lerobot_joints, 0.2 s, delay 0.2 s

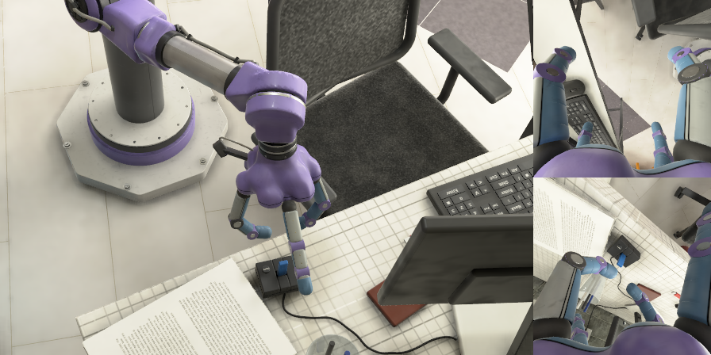R joints 41 19 62 38 -106 -23, 746 -505 878, 24 -22 -95, 69 72 0, 30, tips 0 -25 163, 146 0 158, 0 25 163, -144 0 159. L joints 46 22 55 62 -129 124, 694 497 892, 0 0 -100, 0 -100 0, 195, tips 0 110 179, 110 0 179, 0 -110 179, -110 0 179. Camera 982 -1058 2017, -23 47 -85, 85 52 6
{"right_j1.pos": 40.5, "right_j2.pos": 18.6, "right_j3.pos": 61.8, "right_j4.pos": 37.8, "right_j5.pos": -106.3, "right_j6.pos": -22.6, "right_grip.pos": 15, "right_thumb_x.pos": 0.0, "right_thumb_y.pos": -24.7, "right_thumb_z.pos": 162.9, "right_index_x.pos": 145.6, "right_index_y.pos": -0.1, "right_index_z.pos": 158.0, "right_middle_x.pos": -0.2, "right_middle_y.pos": 25.2, "right_middle_z.pos": 163.0, "right_ring_x.pos": -144.3, "right_ring_y.pos": -0.1, "right_ring_z.pos": 159.2, "left_j1.pos": 46.0, "left_j2.pos": 22.4, "left_j3.pos": 55.1, "left_j4.pos": 62.3, "left_j5.pos": -129.2, "left_j6.pos": 123.6, "left_grip.pos": 100, "left_thumb_x.pos": 0.0, "left_thumb_y.pos": 109.8, "left_thumb_z.pos": 178.8, "left_index_x.pos": 109.9, "left_index_y.pos": 0.0, "left_index_z.pos": 178.8, "left_middle_x.pos": 0.0, "left_middle_y.pos": -109.9, "left_middle_z.pos": 178.8, "left_ring_x.pos": -109.9, "left_ring_y.pos": 0.0, "left_ring_z.pos": 178.8}

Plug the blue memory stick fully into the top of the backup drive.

{"right_j1.pos": 39.9, "right_j2.pos": 18.7, "right_j3.pos": 65.5, "right_j4.pos": 40.6, "right_j5.pos": -111.4, "right_j6.pos": -19.8, "right_grip.pos": 15, "right_thumb_x.pos": 0.0, "right_thumb_y.pos": -24.6, "right_thumb_z.pos": 162.9, "right_index_x.pos": 145.6, "right_index_y.pos": -0.1, "right_index_z.pos": 158.1, "right_middle_x.pos": 0.3, "right_middle_y.pos": 25.6, "right_middle_z.pos": 162.6, "right_ring_x.pos": -146.8, "right_ring_y.pos": -0.1, "right_ring_z.pos": 156.7, "left_j1.pos": 46.0, "left_j2.pos": 22.3, "left_j3.pos": 55.2, "left_j4.pos": 62.2, "left_j5.pos": -129.2, "left_j6.pos": 123.6, "left_grip.pos": 100, "left_thumb_x.pos": 0.0, "left_thumb_y.pos": 109.8, "left_thumb_z.pos": 178.8, "left_index_x.pos": 109.9, "left_index_y.pos": 0.0, "left_index_z.pos": 178.8, "left_middle_x.pos": 0.0, "left_middle_y.pos": -109.9, "left_middle_z.pos": 178.8, "left_ring_x.pos": -109.9, "left_ring_y.pos": 0.0, "left_ring_z.pos": 178.8}
